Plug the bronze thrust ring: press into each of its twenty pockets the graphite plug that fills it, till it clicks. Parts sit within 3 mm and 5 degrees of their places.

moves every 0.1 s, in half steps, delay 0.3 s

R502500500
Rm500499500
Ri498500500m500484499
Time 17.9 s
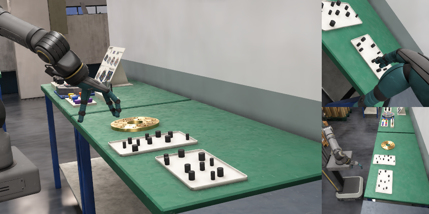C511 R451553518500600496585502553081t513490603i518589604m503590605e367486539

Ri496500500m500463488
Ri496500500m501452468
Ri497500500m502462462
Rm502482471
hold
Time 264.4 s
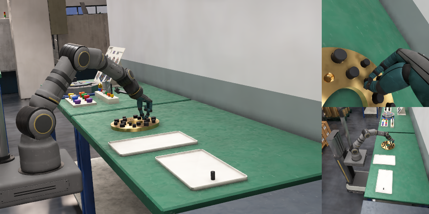C511 R474596698501600496576502565002t513528605i513548606m506537553e422521616

R520466467500506500500t500498500i500503500m500500501
R533474446500508500500t500493500i499508500m500498503
R550480421500512500500t499494500i499508500m500499506
R559484405500514500500m500500504
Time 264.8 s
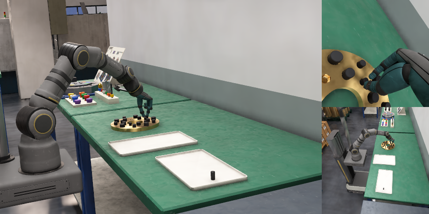C511 R475593697501600496577502564003t513528605i513548606m506537553e421520614

R564484392500514500500t500499500m500500503
R564486386500516500500m500500502
R565490384500516500500
R565492384500516500500m500500502
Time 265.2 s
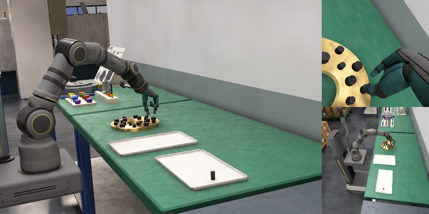C511 R483588684501600496581501559012t513522605i513556606m506536558e421516607

R565494382498516502500
R563494380498516502500m500500502
R559494380500516500500
R553494383500516500500m499500502
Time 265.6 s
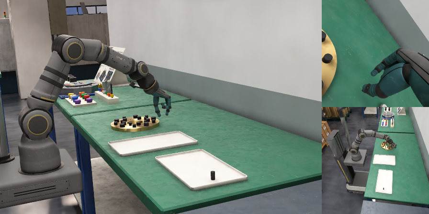C511 R496586663501600497587501550012t513522605i512557606m506536559e420513598

R548494385500516500500
R542494387500516500500
R539492384500516500500
R535490380500516500500
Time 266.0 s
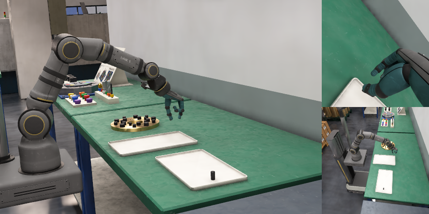C511 R507585641500600497591501541012t513522605i512557606m506536561e421512591

R533494376500516500500
R531496374498516500500
R529498372498516500500
R527496370500516500500e508508457
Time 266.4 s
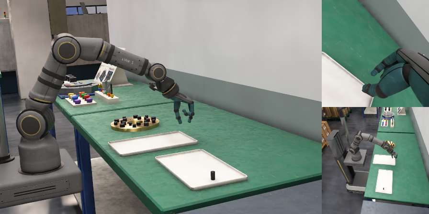C511 R514584619499600497595502531012t513522605i513557606m505536562e421512585

R525498370500516500500e509510455
R525502372500516500500
R521504375500516500500
R517506377500516500500
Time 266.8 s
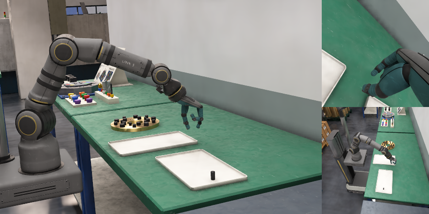C511 R520583594499600497598502521012t513522605i513557606m505536562e422513578

R513506377498516500500
R509506377498516500500
R505504376500516500500
R503502378500516498500
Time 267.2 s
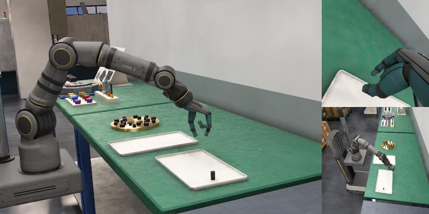C511 R524584570498600497599502510012t513522605i513557606m505536562e425515570

R501504380500514498500
R501506386498514500500
R500508398500512500500
R501508414500510500500
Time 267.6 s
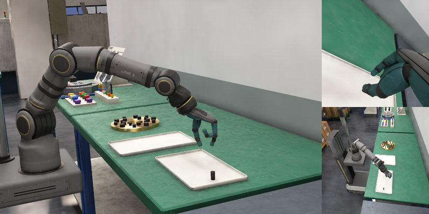C511 R525585547498600497600502500012t513522605i513557606m505536562e427520563

R500510436500508500500
R504512458498506500500
R503514480
R504514494
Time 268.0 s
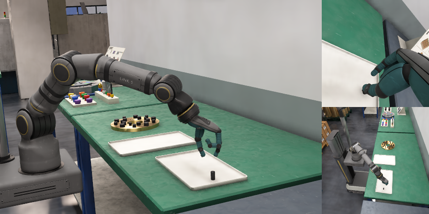C511 R525586527498600498600502492012t513522605i513557606m505536562e430525555

R502510500
R502508502
hold
hold
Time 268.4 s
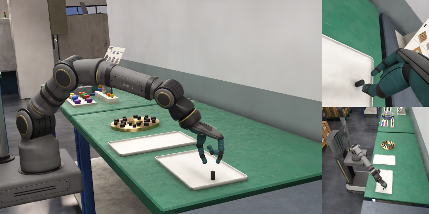C511 R526589521498600497599502489012t513522605i513557606m505536562e431528553

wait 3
R500500502
R500500504
hold
R500500502
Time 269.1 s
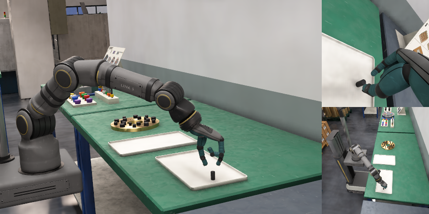C511 R526590521498600497599502489012t513522605i513557606m505536562e431529553

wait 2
R502508500
R504518498
R504526496
R500526494
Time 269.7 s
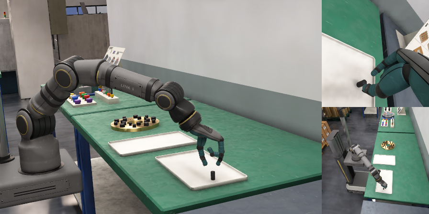C511 R526590522498600497599502489012t513522605i513557606m505536562e431528553

R500522496500500498500
R500518500
hold
hold
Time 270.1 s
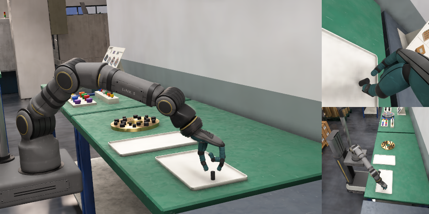C511 R526594521498600497599502489012t513522605i513557606m505536562e432530552

hold
Rt500504500i500496500
Rt500507500i501494500
Ri501493500
R502500502t500506500i501493500
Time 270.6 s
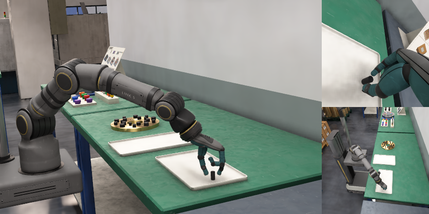C511 R526597521498600497599501489012t513522605i513557606m505536562e432530552

Rt500506500i501494500
Rt500502499i500497499
Rt500506498i500494498m500500499
Rt501507497i501493497m501500497
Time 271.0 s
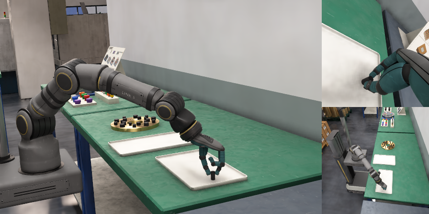C511 R527597521499600497599501489003t513528605i513550606m505536562e432530552

R500498500t501508498i501493498
R500490502
R500478502m500500497
R503464512500498500500
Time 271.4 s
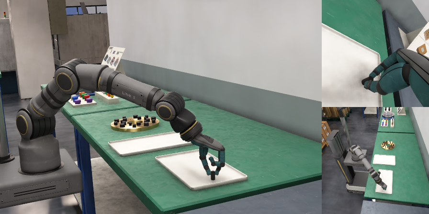C511 R527597521498600497599501489001t513529605i513549606m505536561e432531552

R503456524500496500500
R505456554500492500500
R503466580500486500500i501492498m500501498
R500478606500482502500
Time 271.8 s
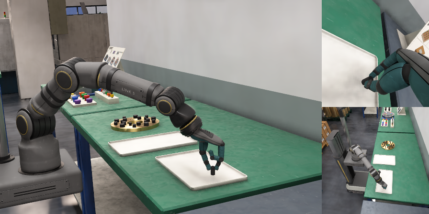C511 R527592522498600497599501490001t513529605i513549606m506536558e432529553

R499488620500480502500
R497492626500480500500
R497494626500480500500
R497492624502480500500
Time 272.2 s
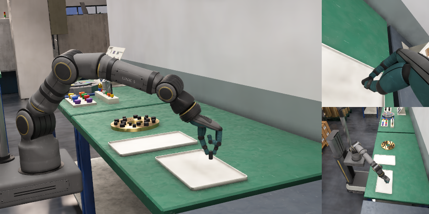C511 R527586538498600497600501499002t513529605i513549606m506537556e430524558

R497492620502480502500
R495492622500480500500
R491494627500480500500
R485496627500478500500e491488527
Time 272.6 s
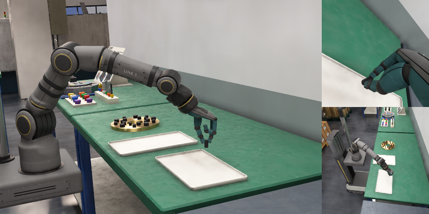C511 R526585562499600497599501512002t513529605i513549606m506537556e427518566

R479498623500478502500
R475498624500480500500
R471500626502480500500
R467500622502480500500
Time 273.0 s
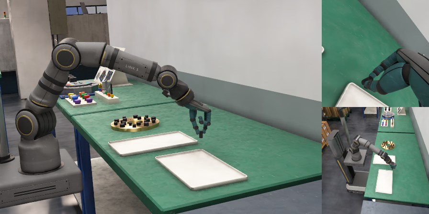C511 R524584585500600496597501526002t513529605i513549606m506537556e426516572

R465500618500480500500
R461498618500480500500
R455498619500478502500
R451498619502478502500
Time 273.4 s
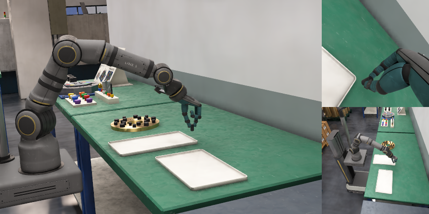C511 R518584609500600497592501538002t513529605i513549606m506537556e424514578

R449500619500480500500
R449500617500480500500
R448498615500480500500
R442496611502480500500
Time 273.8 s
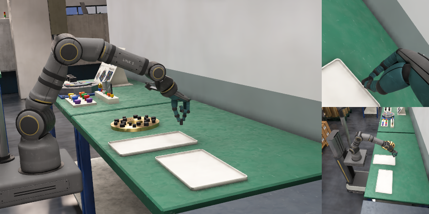C511 R509584631500600497586502551002t513529605i513549606m506537556e422512584

R436496610502480500500
R434500608500478500500
R436502606500478500500
R432502602500480500500
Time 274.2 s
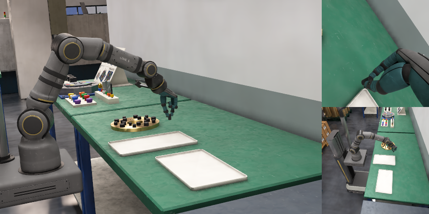C511 R499584653501600496579501562002t513529605i513549606m506537556e421512591

R423498599502480500500
R417498597502480500500
R415500595500480500500
R419504589500480500500
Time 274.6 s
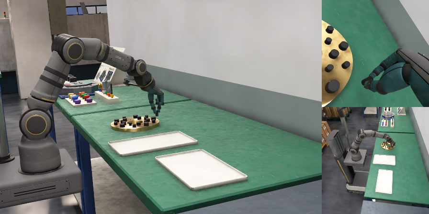C511 R486584673502600496570501572002t513529605i513549606m506537556e421513597

R427506582500482500500
R438508568500484502500
R447508553502488502500
R460510538502490500500
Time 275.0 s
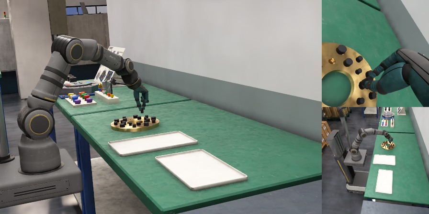C511 R470584691502600497560501580002t513529605i513549606m506537556e419514604

R472510528
R485516515500496500500
R494518504
R500514498
